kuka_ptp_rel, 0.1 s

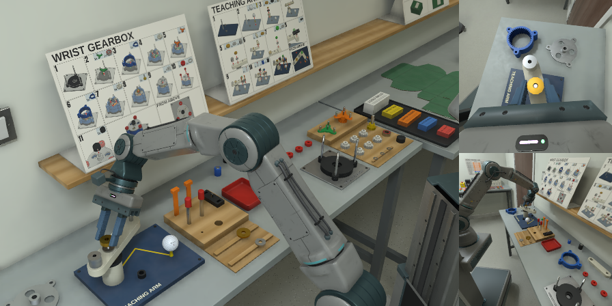R joints 53 37 5 81 34 69 -109, 525 -356 148, 40 41 -82, 72 -70 0, 33. Torso joints 430. Base. Camera 474 632 989, -21 -82 -54, -97 25 0

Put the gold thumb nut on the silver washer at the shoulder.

PTP_REL {A1 -0.14, A2 0.04, A3 0.07, A4 0.33, A5 0.06, A6 -0.41, A7 -0.05}
GRIP(23.5)
